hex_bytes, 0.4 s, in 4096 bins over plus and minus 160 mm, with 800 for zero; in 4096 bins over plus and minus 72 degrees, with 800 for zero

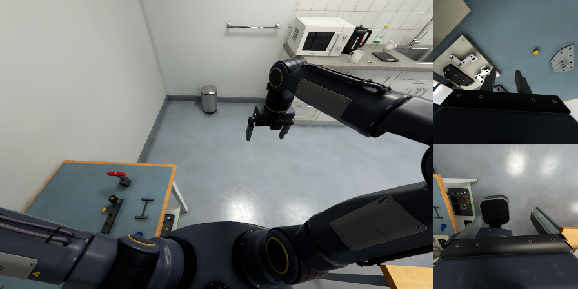R 173 404 363, 0 100 0, 100 0 8, 110. L -648 635 -71, 12 98 19, -76 -3 65, 42. Base. Camera 774, 0 78 63, 100 0 0

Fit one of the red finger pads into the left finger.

8008008008008008000009168DA8B47FA7C06F59F5800800800
